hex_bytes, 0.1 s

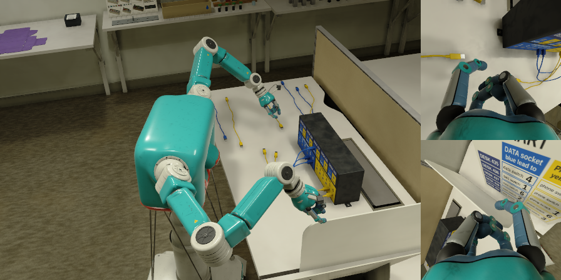R 286 989 958, 64 77 -8, -76 64 10, 0, tips 0 16 97, 19 0 123, 0 -16 73, -18 0 123. L 264 1186 1863, 55 77 -32, 67 -64 -38, 0, tips 0 -17 96, 18 0 123, 0 16 69, -18 0 123. Base. Camera 2014, -4 58 81, 100 7 0

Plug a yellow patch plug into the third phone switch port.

800800800800800800FFF8008008008008008008008008008008008008E370C80F7F57DF82BFFF800800800800800800800800800800800800800800800
